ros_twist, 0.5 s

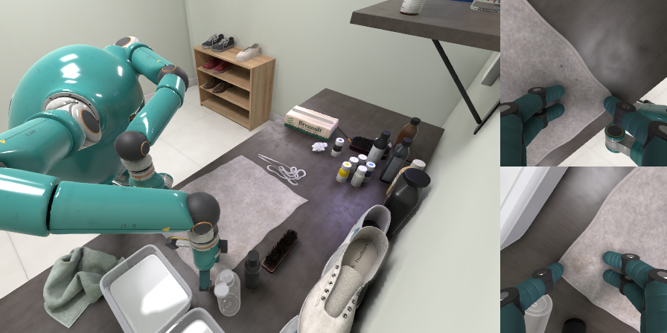R 424 -505 18, -2 0 -100, 8 100 0, 44, tips 0 -31 145, 12 30 147, -12 29 146. L 255 -313 17, 0 0 -100, -100 9 0, 43, tips 0 31 145, 12 -29 146, -12 -29 146. Camera 493 -758 598, 6 73 -68, 100 -6 2

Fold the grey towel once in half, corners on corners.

right_twist: {linear: {x: 0.000, y: 0.006, z: -0.002}, angular: {x: 0.00, y: 0.00, z: 0.00}}
right_gripper: {position: 0.034}
right_thumb: {thumb_x: 0.000, thumb_y: 0.010, thumb_z: 0.000}
right_index: {index_x: 0.000, index_y: -0.011, index_z: 0.000}
right_middle: {middle_x: 0.000, middle_y: -0.009, middle_z: 0.000}
left_twist: {linear: {x: 0.006, y: -0.001, z: 0.004}, angular: {x: 0.00, y: 0.00, z: 0.00}}
left_gripper: {position: 0.034}
left_thumb: {thumb_x: 0.000, thumb_y: -0.011, thumb_z: 0.000}
left_index: {index_x: 0.000, index_y: 0.008, index_z: 0.000}
left_middle: {middle_x: 0.000, middle_y: 0.008, middle_z: 0.001}
